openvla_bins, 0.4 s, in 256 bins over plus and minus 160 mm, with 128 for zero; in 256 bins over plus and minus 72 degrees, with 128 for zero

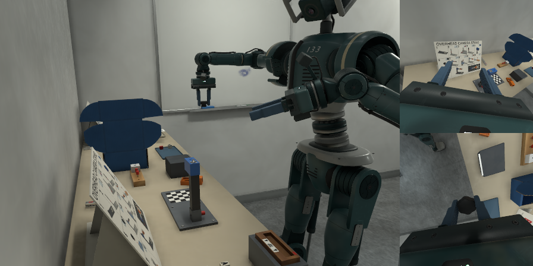R 19 -144 1577, 3 97 23, -97 9 -22, 36. L 133 -48 763, -92 28 29, 24 -21 95, 65. Base. Camera 526, -3 -98 -22

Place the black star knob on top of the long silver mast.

123 152 49 127 99 121 55 128 128 128 128 128 128 151 128 128 128
